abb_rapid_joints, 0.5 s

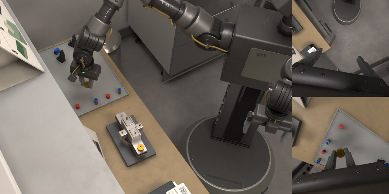R joints -2 125 -45 102 -38 25 -78, 264 -696 93, 0 -1 -100, -3 -100 1, 26. L joints 150 -7 -124 88 -46 60 -168, 457 -20 342, 0 0 -100, 0 100 0, 110. Torso joints 703. Base. Camera 1225 -267 1502, -56 -11 -82, -25 97 5
T_ROB_R: MoveAbsJ [-2.1,124.6,-45.0,102.4,-38.1,24.6,-77.8], vmax, fine, tool0;
T_ROB_R: g_MoveTo 25.8;
T_ROB_L: MoveAbsJ [150.0,-7.1,-124.3,88.4,-45.7,60.4,-168.4], vmax, fine, tool0;
T_ROB_L: g_MoveTo 110.0;
Set_torso [703.4];
Set_base [0.0,0.0,0.0];

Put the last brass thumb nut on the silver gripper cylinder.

T_ROB_R: MoveAbsJ [-9.6,131.4,-28.2,116.7,-37.9,20.9,-87.9], vmax, fine, tool0;
T_ROB_R: g_MoveTo 13.2;
T_ROB_L: MoveAbsJ [150.0,-7.0,-124.2,88.5,-45.7,60.3,-168.3], vmax, fine, tool0;
